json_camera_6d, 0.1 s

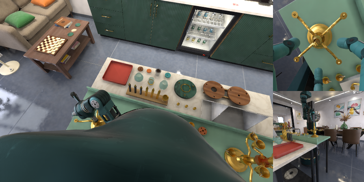R -270 121 672, -24 32 92, 94 -18 31, 78, tips 0 -47 152, 41 24 152, -41 24 152. Base. Camera 1718, 0 -46 -89
{"arm": {"position": [-0.270, 0.121, 0.672], "rotation": [-0.259, -0.931, 0.256, 0.935, -0.175, 0.308], "gripper": 0.078, "thumb": [0.000, -0.047, 0.152], "index": [0.041, 0.024, 0.152], "middle": [-0.041, 0.024, 0.152]}, "base": [0.000, 0.000, 0.000]}

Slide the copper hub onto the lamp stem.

{"arm": {"position": [-0.247, 0.116, 0.680], "rotation": [-0.369, -0.918, 0.142, 0.899, -0.314, 0.307], "gripper": 0.078, "thumb": [0.000, -0.047, 0.153], "index": [0.041, 0.023, 0.152], "middle": [-0.041, 0.024, 0.152]}, "base": [0.000, 0.000, 0.000]}
